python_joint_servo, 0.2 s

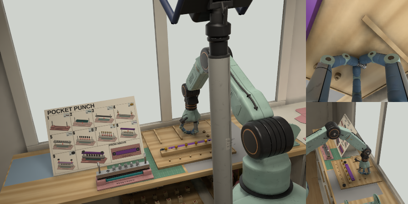R joints 10 52 79 1 45 -7, 589 -101 7, 0 0 -100, 100 -6 0, 6, tips 0 -5 131, 13 6 132, -13 6 132. Torso joints 322. Base. Camera -601 646 787, 84 -38 -38, -44 -90 -7
arm.servo_j([0.168, 0.916, 1.378, 0.015, 0.782, -0.123])
arm.gripper.move(0.006)
arm.move_thumb(0.000, -0.005, 0.131)
arm.move_index(0.013, 0.006, 0.132)
arm.move_middle(-0.013, 0.006, 0.132)
torso.move(0.322)
base.move(0.000, 0.000, 0.000)

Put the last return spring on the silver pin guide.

arm.servo_j([0.172, 0.902, 1.385, 0.027, 0.789, -0.118])
arm.gripper.move(0.000)
arm.move_index(0.009, 0.006, 0.130)
arm.move_middle(-0.009, 0.006, 0.130)
